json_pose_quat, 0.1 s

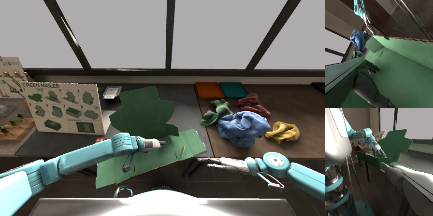R 197 -237 891, -47 49 -74, 70 72 3, 24, tips 52 103 78, 28 139 100, 4 146 110. L 340 53 875, 28 5 -96, -21 98 -1, 96, tips 16 12 123, 22 -102 125, 4 -106 125. Base. Head 0 49. Camera 118 0 1453, 66 0 -75, 0 -100 0
{"right": {"position": [0.197, -0.237, 0.891], "rotation": [0.331, -0.346, -0.865, -0.150], "gripper": 0.024, "thumb": [0.052, 0.103, 0.078], "index": [0.028, 0.139, 0.100], "middle": [0.004, 0.146, 0.110]}, "left": {"position": [0.340, 0.053, 0.875], "rotation": [0.141, -0.103, 0.985, 0.012], "gripper": 0.096, "thumb": [0.016, 0.012, 0.123], "index": [0.022, -0.102, 0.125], "middle": [0.004, -0.106, 0.125]}, "base": [0.000, 0.000, 0.000], "head": [0.002, 0.850]}

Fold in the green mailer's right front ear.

{"right": {"position": [0.181, -0.239, 0.876], "rotation": [0.271, -0.358, -0.877, -0.171], "index": [0.028, 0.139, 0.099], "middle": [0.005, 0.147, 0.109]}, "left": {"position": [0.342, 0.072, 0.874], "rotation": [0.115, -0.112, 0.987, 0.011], "thumb": [0.015, 0.012, 0.123], "index": [0.021, -0.105, 0.124], "middle": [0.005, -0.107, 0.125]}, "head": [0.004, 0.849]}
